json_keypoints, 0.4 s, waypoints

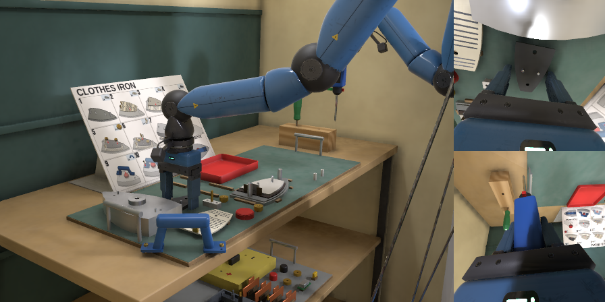R 463 -280 289, 50 8 -86, -17 99 0, 46. L 557 350 22, 0 0 -100, 100 -1 0, 72. Base. Camera -165 1154 427, 57 -78 -26, -81 -59 1
{"right": {"points": [403.1, -289.8, 392.7, 468.2, -312.2, 289.0, 456.9, -247.1, 289.0]}, "left": {"points": [557.5, 349.8, 142.0, 603.3, 349.6, 22.0, 511.7, 350.0, 22.0]}, "base": [0.0, 0.0, 0.000]}

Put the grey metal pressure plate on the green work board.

{"right": {"points": [403.0, -289.6, 393.8, 467.3, -307.1, 290.1, 457.7, -251.8, 290.0]}, "left": {"points": [556.9, 350.3, 172.3, 602.9, 349.8, 52.4, 511.3, 350.3, 52.2]}}
